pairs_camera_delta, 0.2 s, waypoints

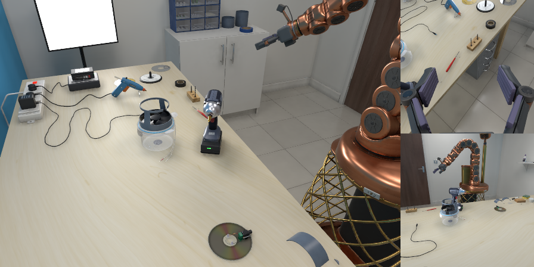R 244 -359 1166, -77 20 60, 48 -44 76, 82. Camera 674, 1 -83 -55

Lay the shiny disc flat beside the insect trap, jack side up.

position x=-28 y=+26 z=-28 rotation rx=-0.9 ry=-0.8 rz=-3.3 grip=-40
